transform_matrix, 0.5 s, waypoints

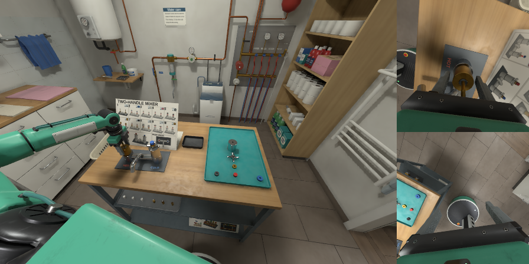R 420 -421 1142, 0 0 -100, -57 -82 0, 110. L 467 596 920, 0 0 -100, 94 34 0, 62. Base. Camera 133 30 1475, 71 26 -65, 35 -94 0
right matrix: 0.822 -0.570 0.002 0.420 -0.570 -0.822 0.002 -0.421 0.000 -0.003 -1.000 1.142; gripper: 0.110
left matrix: -0.337 0.941 -0.001 0.467 0.941 0.337 0.003 0.596 0.003 0.000 -1.000 0.920; gripper: 0.062
base: 0.000 0.000 0.000

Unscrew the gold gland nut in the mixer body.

right matrix: 0.822 -0.570 0.002 0.420 -0.570 -0.822 0.002 -0.421 0.001 -0.003 -1.000 1.142
left matrix: 0.665 0.747 0.001 0.467 0.747 -0.665 0.001 0.596 0.002 0.000 -1.000 0.920
